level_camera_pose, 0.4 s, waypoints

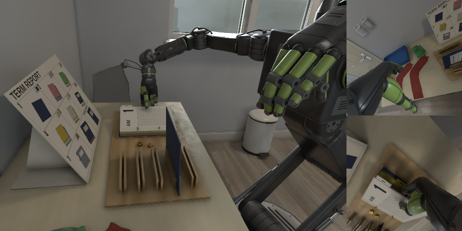R -87 402 912, 16 43 -89, -8 90 42, 7, tips 14 34 124, 23 57 126, 6 57 125, -10 43 56, -22 41 51. L 197 124 348, 0 100 0, 92 0 39, 96, tips 15 12 123, 21 -106 124, 4 -106 125, -13 -107 122, -28 -104 102. Base. Camera 466, 3 43 90, 100 -6 0
R478600478516543411492590542007t500500500i500500500m500500500r500500500l500500500 L549531337500600500592500539096t500500500i500500500m500500500r500500500l500500500 B500500500

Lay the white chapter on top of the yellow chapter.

R478603482512572432486569571021t501495500i500509499m500509500r500499507l500499506
